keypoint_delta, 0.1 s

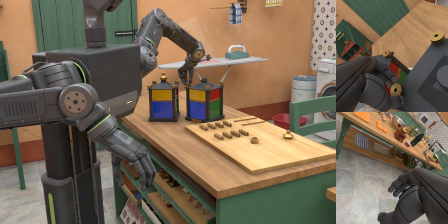R -83 346 723, 0 100 0, 99 0 -17, 40, tips 13 13 104, 18 66 105, 3 66 106, -10 66 102, -23 68 92. L 88 372 1913, -1 100 0, 56 0 -83, 21, tips 13 -22 104, 20 -55 105, 5 -55 105, -8 -36 47, -18 -35 43. Base. Camera 572, -1 26 96, 100 3 0

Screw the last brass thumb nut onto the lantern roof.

R500500500495500500504500499t500500500i500500500m500500500r500501500l500500500 L500485500501499492502500507t500504500i500495500m500495500r500500501l500500500 B500500500
